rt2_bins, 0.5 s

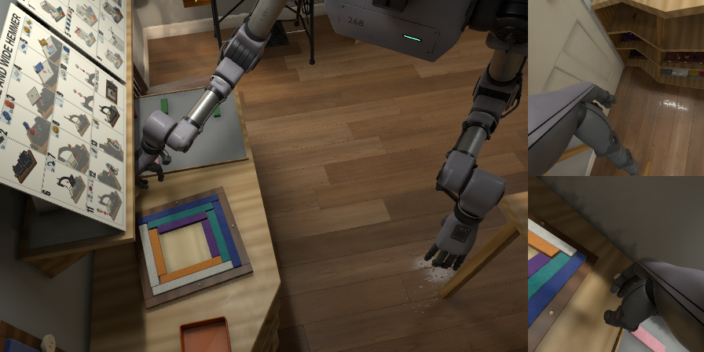R 408 -517 859, -10 11 -99, 70 -70 -15, 32, tips 15 23 124, 23 71 126, 5 70 125, -11 40 66, -27 38 59. L 223 299 915, -38 -1 -92, -92 -1 38, 96, tips 15 12 123, 26 -105 124, 5 -106 125, -16 -106 122, -40 -102 103. Base. Camera 835 141 1881, -49 -29 -82, -48 87 -3

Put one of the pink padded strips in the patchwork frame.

0 103 46 128 113 115 118 170 128 128 128 128 128 128 128 128 128 128 128 128 128 128 128 128 128 128 128 128 128 0 128 128 128 128 128 128 128 128 128 128 128 128 128 128 128 128 128 128
